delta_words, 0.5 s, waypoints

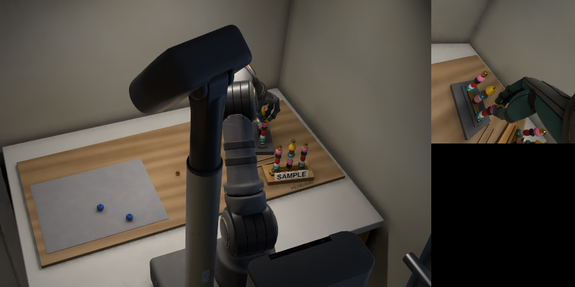R 192 1030 1266, 0 100 0, 87 0 49, 8, tips 13 29 104, 20 48 105, 5 51 105. Base. Camera 1160, 3 67 74, 100 -5 0

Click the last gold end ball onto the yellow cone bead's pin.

R left 6 up 34 near 3 open 24t500488500i500514500m500510500 B500500500
